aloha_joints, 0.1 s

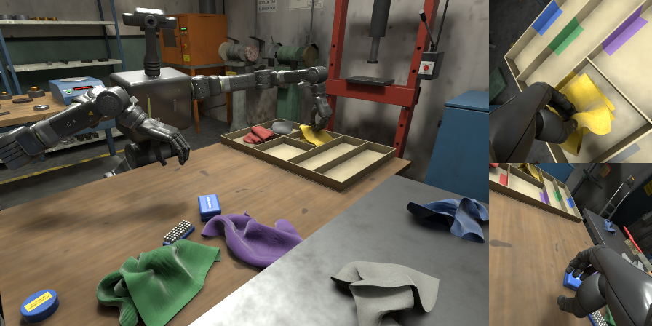R joints 78 65 -49 119 90 -68 2, 471 -197 933, 9 10 -99, 64 76 13, 40, tips 15 19 124, 21 74 125, 4 74 125, -13 75 122, -28 77 109. L joints 106 68 -86 72 91 -85 -5, 522 497 880, -39 6 -92, -91 16 39, 1, tips 14 -43 122, 22 -58 126, 4 -59 126, -13 -51 121, -27 -52 109. Torso joints 171. Base. Camera 1161 -597 1272, -64 65 -42, 72 70 -2
[1.846, 1.182, -1.503, 1.260, 1.583, -1.485, -0.088, 0.01, 0.014, -0.043, 0.122, 0.022, -0.058, 0.126, 0.004, -0.059, 0.126, -0.013, -0.051, 0.121, -0.027, -0.052, 0.109, 1.366, 1.127, -0.849, 2.085, 1.577, -1.190, 0.034, 0.42, 0.015, 0.019, 0.124, 0.021, 0.074, 0.125, 0.004, 0.074, 0.125, -0.013, 0.075, 0.122, -0.028, 0.077, 0.109, 0.171, 0.000, 0.000, 0.000]

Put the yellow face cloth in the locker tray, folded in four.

[1.852, 1.170, -1.538, 1.247, 1.589, -1.505, -0.090, 0.00, 0.019, -0.067, 0.110, 0.020, -0.040, 0.118, 0.004, -0.048, 0.121, -0.013, -0.050, 0.121, -0.027, -0.052, 0.109, 1.367, 1.127, -0.849, 2.085, 1.577, -1.190, 0.035, 0.41, 0.015, 0.019, 0.124, 0.021, 0.073, 0.125, 0.004, 0.074, 0.125, -0.013, 0.074, 0.122, -0.028, 0.077, 0.109, 0.171, 0.000, 0.000, 0.000]
